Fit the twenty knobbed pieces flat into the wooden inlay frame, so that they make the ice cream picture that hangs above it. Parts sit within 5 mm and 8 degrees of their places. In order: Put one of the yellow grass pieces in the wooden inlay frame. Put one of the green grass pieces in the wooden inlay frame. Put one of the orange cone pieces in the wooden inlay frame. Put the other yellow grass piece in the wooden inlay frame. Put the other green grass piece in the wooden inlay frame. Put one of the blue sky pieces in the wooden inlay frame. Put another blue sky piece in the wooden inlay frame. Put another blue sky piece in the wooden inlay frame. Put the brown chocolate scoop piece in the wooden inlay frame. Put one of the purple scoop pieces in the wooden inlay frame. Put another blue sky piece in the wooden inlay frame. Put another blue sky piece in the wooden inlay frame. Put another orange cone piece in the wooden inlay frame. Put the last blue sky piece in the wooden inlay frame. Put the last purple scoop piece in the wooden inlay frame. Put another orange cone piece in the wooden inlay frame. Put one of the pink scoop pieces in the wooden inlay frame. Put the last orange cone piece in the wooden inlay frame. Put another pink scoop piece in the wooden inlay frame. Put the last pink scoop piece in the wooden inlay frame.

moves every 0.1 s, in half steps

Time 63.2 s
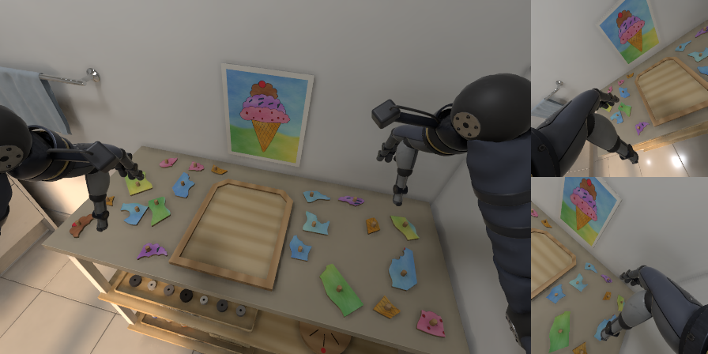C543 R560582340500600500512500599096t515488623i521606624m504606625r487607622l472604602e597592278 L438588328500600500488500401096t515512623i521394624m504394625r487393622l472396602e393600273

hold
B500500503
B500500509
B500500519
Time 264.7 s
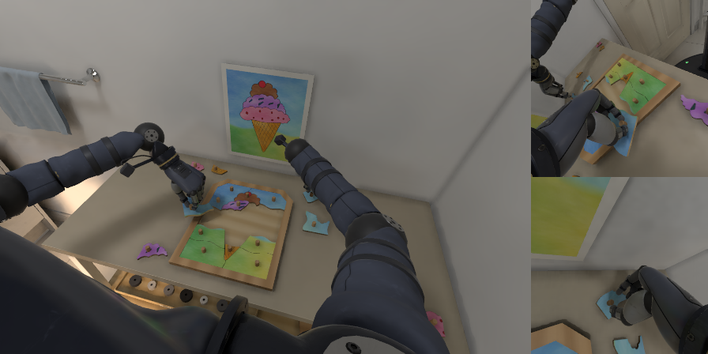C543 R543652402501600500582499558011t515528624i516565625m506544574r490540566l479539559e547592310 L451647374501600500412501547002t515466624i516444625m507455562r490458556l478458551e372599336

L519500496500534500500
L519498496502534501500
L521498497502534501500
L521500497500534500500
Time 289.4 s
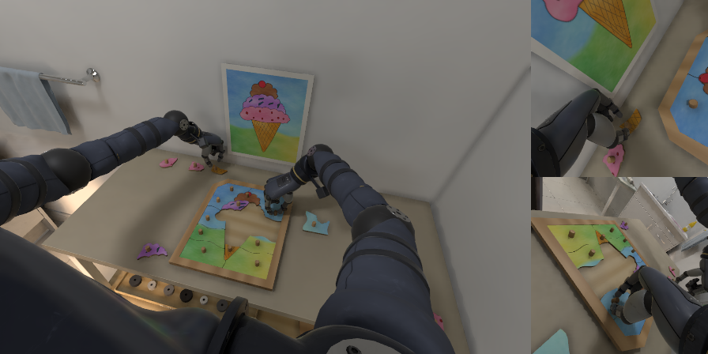C543 R512656379496600501401496485006t515531624i516560626m506545563r490543556l478542551e549588311 L459652431500600501429500429012t515472624i515434626m506457574r490460566l479460559e400592348

Rt500498500m500500504r501497503l501497503
Rm500499504r500498506l500498504
Rt500500501m500499507r500499504l501499506
Rm500500504r500500503l501500505
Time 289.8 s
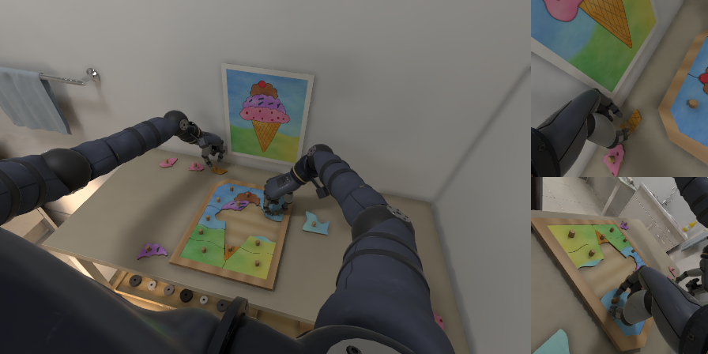C543 R512656379496600501401496485011t515529624i515565626m507544568r490541561l478540555e549588311 L459652431500600501429500429012t515472624i515434626m506457574r490460566l479460559e400592348

Rm500501504r500500502
Rm500500502r500500502l500500502
Rm500500502r500500502
Rm500500502r500500502
Rr500500502
Rm500500502r500500502
hold
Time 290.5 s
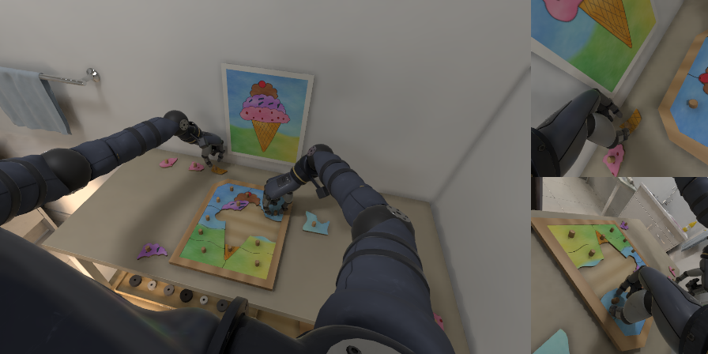C543 R512656379496600501401496485012t515528625i515566626m507544573r490540565l478540559e549588311 L459652431500600501429500429012t515472624i515434626m506457574r490460566l479460559e400592348

R500492500
R500480500
R501464498500502500500
R503450499500506500500
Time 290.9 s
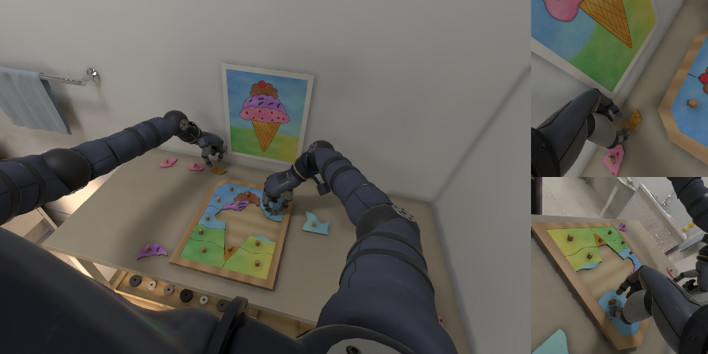C543 R512652379496600501401496486012t515528625i515566626m507544574r490540566l478540559e551587311 L459652431500600501429500429012t515472624i515434626m506457574r490460566l479460559e400592348

R507456497502514501500
R511474495500526500500
R514490493499534502500
R515498496499536502500
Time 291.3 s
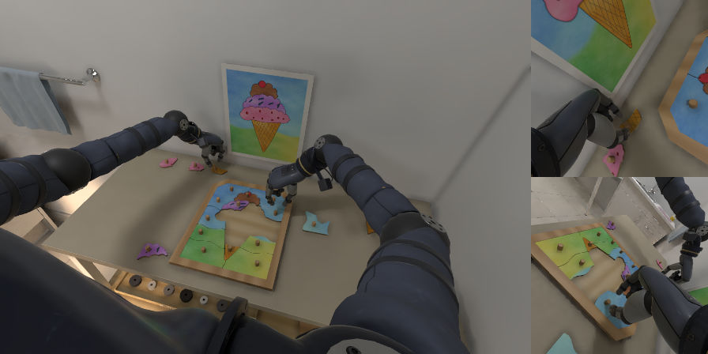C543 R514646378496600502400496503012t515528625i515566626m507544574r490540566l478540559e560586305 L459652431500600501429501429012t515472624i515434626m506457574r490460566l479460559e400592348

R515500496500536500500
R515500496500536500500e534498467
R515500496499534502500
R516500494499534502500
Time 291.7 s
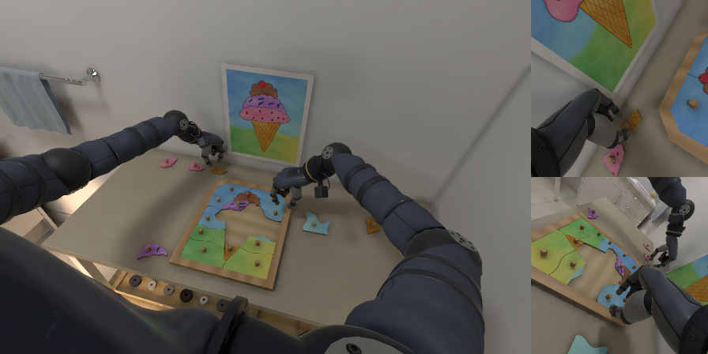C543 R517646377497600502405496530012t515528625i515566626m507544574r490540566l478540559e567587298 L459652431500600501429501429012t515472624i515434626m506457574r490460566l479460559e400591348

R516500494500536500500
R515498496500536500500
R513498494500536500500
R515500496500536500500
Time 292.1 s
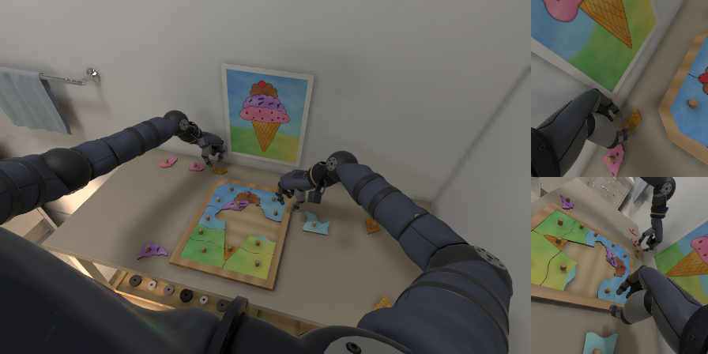C543 R521645376497600503417496555012t515528625i515566626m507544574r490540566l478540559e572586291 L459652431500600501429500429012t515472624i515434626m506457574r490460566l479460559e400591348

R516500494500534500500
R516500494500534500500
R515500496499536502500e518490481
R515500496499536502500
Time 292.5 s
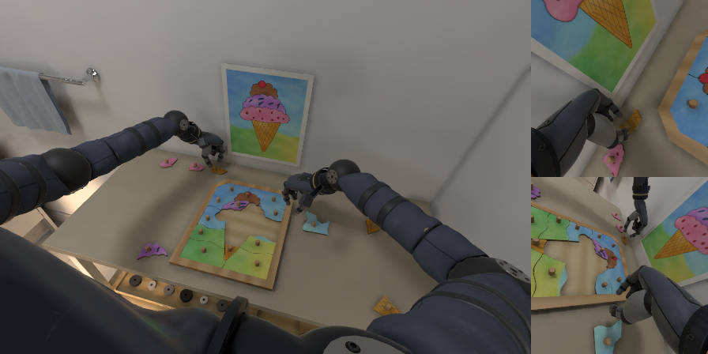C543 R524646375498600503435496576012t515528625i515566626m507544574r490540566l478540559e576585286 L459652431500600501429500429012t515472624i515434626m506457574r490460566l479460559e400591348

R515500496498536499500
R513502494498536499500
R513500494500536500500
R515500496500534500500
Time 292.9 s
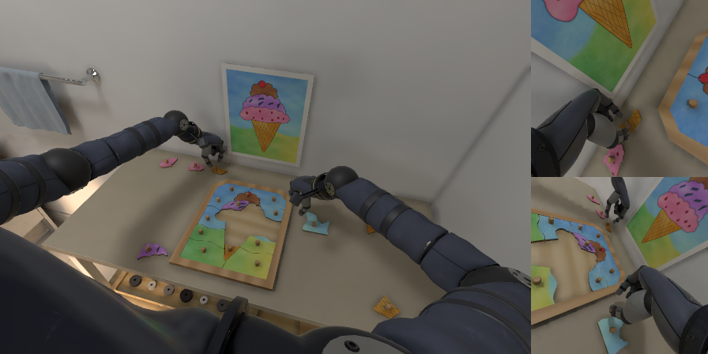C543 R528646374499600503458497591012t515528625i515566626m507544574r490540566l478540559e578585282 L459652431500600501429500429012t515472624i515434626m506457574r490460566l479460559e400592348

R517500497497534501500
R515500496497536501500
R515500496500536500500
R515500496500536500500
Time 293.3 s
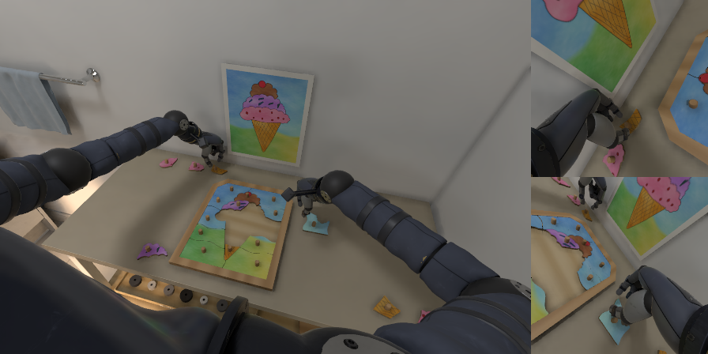C543 R531646373499600503483497599012t515528625i515566626m507544574r490540566l478540559e578588280 L459652431500600501429500429012t515472624i515434626m506457574r490460566l479460559e400592348

R515498496498536499500
R515498496498536499500
R514500497498536499500
R512502496498536499500
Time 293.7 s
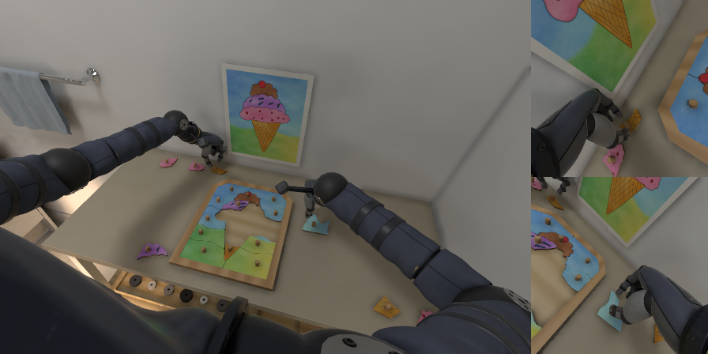C543 R535645372500600502511498599012t515528625i515566626m507544574r490540566l478540559e576591279 L459652431500600501429500429012t515472624i515434626m506457574r490460566l479460559e400592348

R513500494498534499500e491506506
R515500496498534499500e493504507
R515500496498536499500
R513502494497536501500
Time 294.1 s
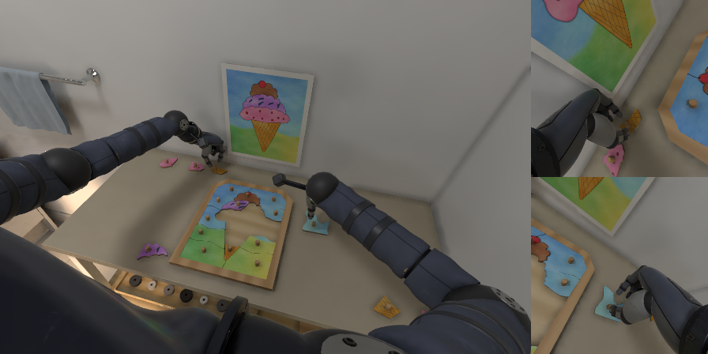C543 R538646371500600501534499594012t515528625i515566626m507544574r490540566l478540559e574593280 L459652431500600501429501429012t515472624i515434626m506457574r490460566l479460559e400591348

R512508496498532499500
R512516496498528499500
R508522498498520499500
R506528499
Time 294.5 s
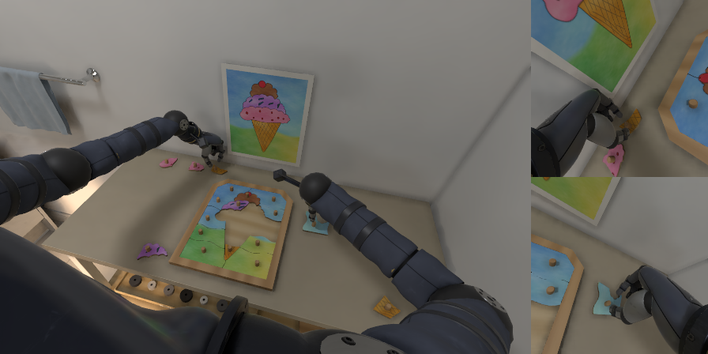C543 R541649370500600499556500583012t515528625i515566626m507544574r490540566l478540559e571596282 L459652431500600501429500429012t515472624i515434626m506457574r490460566l479460559e400591348

R501524498500502500500
R500512500
hold
hold
hold
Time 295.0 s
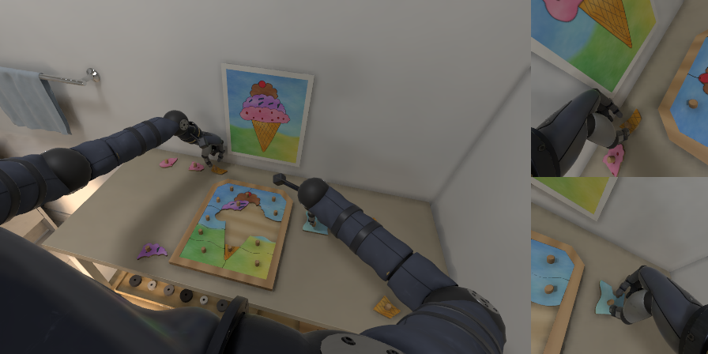C543 R541652370500600499557500582012t515528625i515566626m507544574r490540566l478540559e570598282 L459652431500600501429501429012t515472624i515434626m506457574r490460566l479460559e400591348

hold
L501510503
L499522504
L499524504
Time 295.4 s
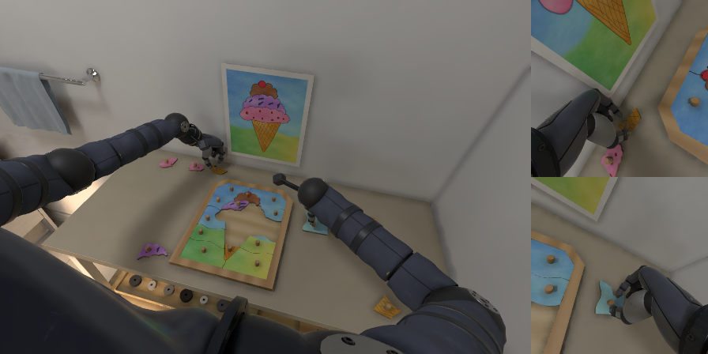C543 R541652370500600499557500582012t515528625i515566626m507544574r490540566l478540559e570598282 L459655432500600500429500429012t515472624i515434626m506457574r490460566l479460559e402591348

L501522503
L500516500
L501512498
hold
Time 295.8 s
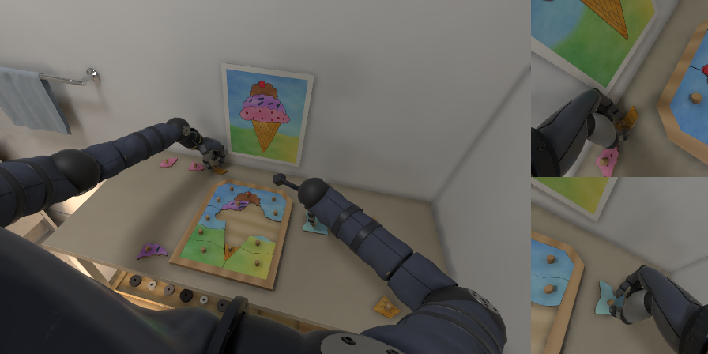C543 R541652370500600499557500582012t515528625i515566626m507544574r490540566l478540559e570598282 L459659432500600501429500429012t515472624i515434626m506457574r490460566l479460559e405592348

hold
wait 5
Lt500496500i501506500
hold
Lt500496500i500506500
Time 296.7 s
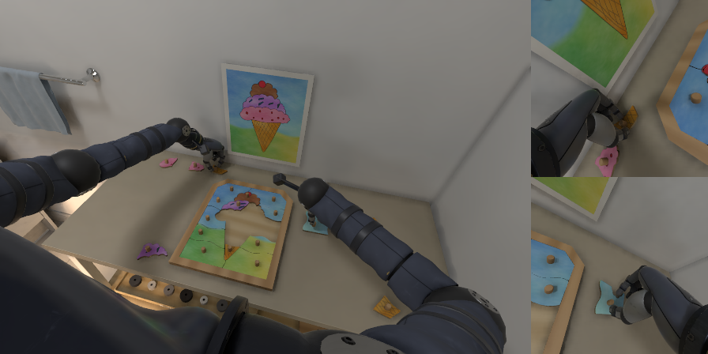C543 R541652370500600499557500582012t515528625i515566626m507544574r490540566l478540559e570598282 L459659432500600501429500429007t515469624i516438626m506457574r490460566l479460559e405592347

Lt500496500i500506500
Li500506500
Lt500496500i501507500
Lt500498499i501504498
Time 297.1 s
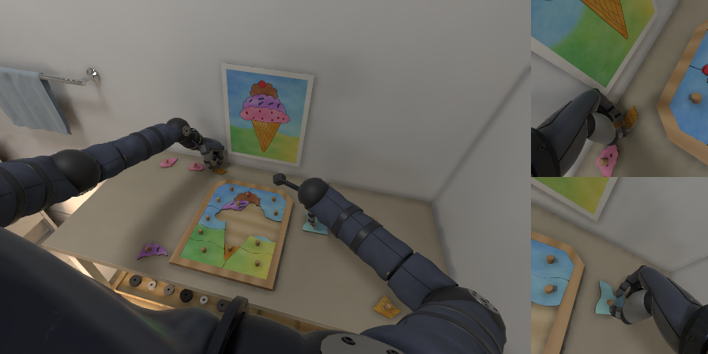C543 R541652370500600499557500582012t515528625i515566626m507544574r490540566l478540559e570598282 L459658432500600501429501429002t515467625i516443627m506457574r490460566l479460559e405592347

Lt500494498i501508497m500500498r500500498l500500499
Lt501490497i502509496m500500497r500500497l500500497
Lm500500497
Lt501490497i501509497m500500497r500500497
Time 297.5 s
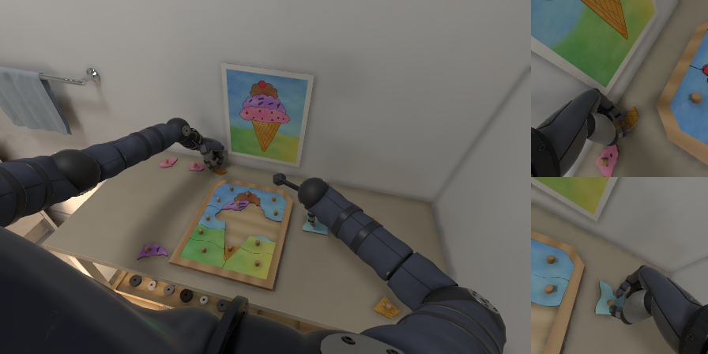C543 R541652370500600499557500582012t515528625i515566626m507544574r490540566l478540559e570598282 L459659432500600501429500429001t515466624i517444626m506457572r490460563l479460557e405592347

Lm500500497r500500497l501499498
Lm500500497l501499498
Li502510497m500500497r500500497l500499498
hold
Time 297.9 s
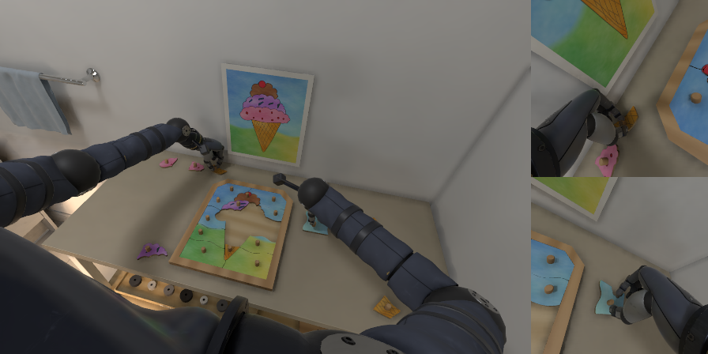C543 R541652370500600499557500582012t515528625i515566626m507544574r490540566l478540559e570598282 L459659432500600501429500429001t515466624i516444626m506456568r490460560l479459555e405592347

Lt502491498m500500497r500499497l500500498
hold
Lm500500497r500499498l500499498
hold
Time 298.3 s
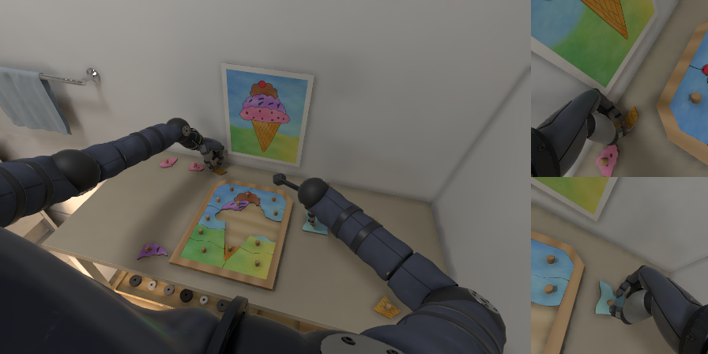C543 R541652370500600499557500582012t515528625i515566626m507544574r490540566l478540559e570598282 L459659432500600501429500429001t515466624i517444626m506456565r490459557l478459552e405592347

hold
Lm500499498r500499499l500500499
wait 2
L500486500r499499499
L500470500
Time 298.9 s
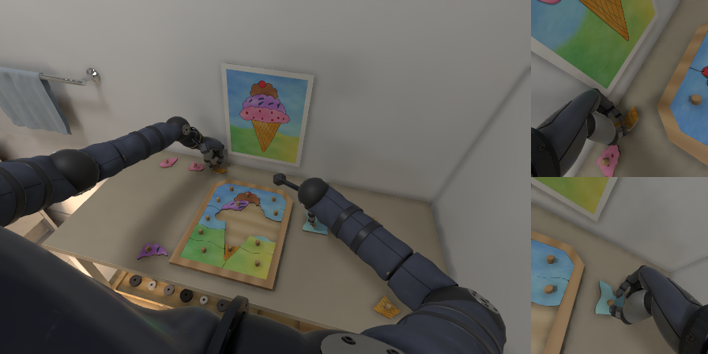C543 R541652370500600499557500582012t515528625i515566626m507544574r490540566l478540559e570598282 L459656432500600501430501429001t515466624i517444626m506455563r490458556l478458551e404592348

L501454496
L503446485500498500500
L512460457500496500500
L520482427498494499500
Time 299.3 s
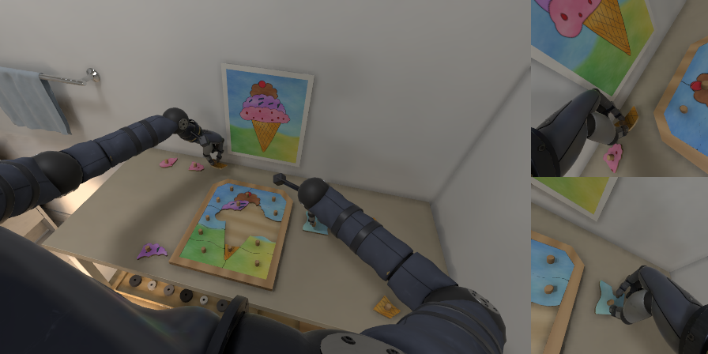C543 R541652370500600499557500582012t515528625i515566626m507544574r490540566l478540559e570598282 L461647425500600501431501428001t515466624i517444626m506455563r490458556l478458551e396593347

L523494415498492499500e446528473
L525498413500492500500e455526474
L527500410500492500500e466528472
L525500409498492499500
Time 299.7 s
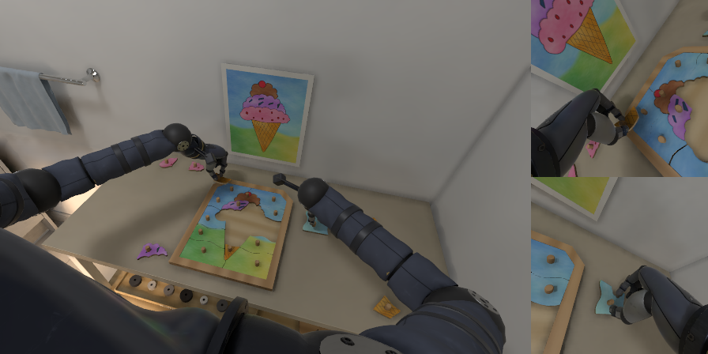C543 R541652370500600499557500582012t515528625i515566626m507544574r490540566l478540559e570598282 L466647406500600501436501423001t515466624i517444626m506455563r490458556l478458551e386599341

L524500410498492499500
L525500413500492500500
L526500411500492500500
L527500410500492500500
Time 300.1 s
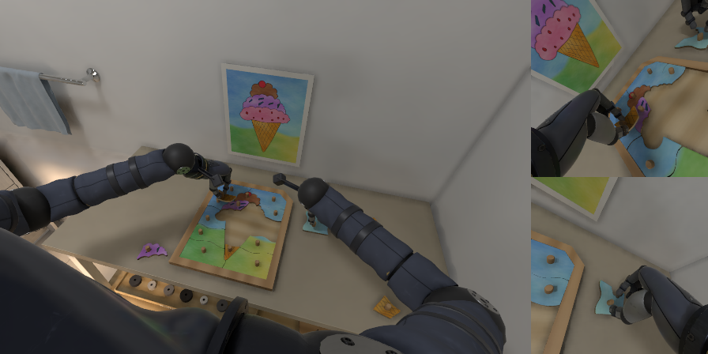C543 R541652370500600499557500582012t515528625i515566626m507544574r490540566l478540559e570598282 L471647386501600502441502419001t515466624i517444626m506455563r490458556l478458551e383606334

L526500411500492500500
L523500412500492500500
L523500412500492500500t503491497r500499500
L523502415500492500500
